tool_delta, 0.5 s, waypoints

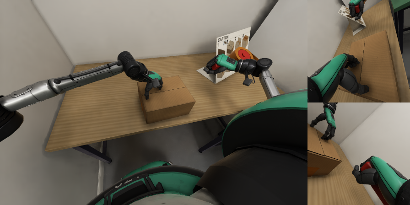R 304 348 500, -45 78 42, -73 -60 33, 0, tips 37 63 103, 20 36 75, 5 35 73, -9 33 69, -23 37 54. L 11 387 360, 0 100 0, -68 0 -73, 76, tips 18 -1 124, 20 -93 125, 3 -91 124, -12 -94 122, -28 -96 107. Base. Camera 1324, 3 80 60, 100 -3 0

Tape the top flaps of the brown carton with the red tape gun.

R453560466475482529500t498511492i500506478m499507478r499508478l501500500 L502503518498501501501t497500500i501500500m501498501r500500500l500500500
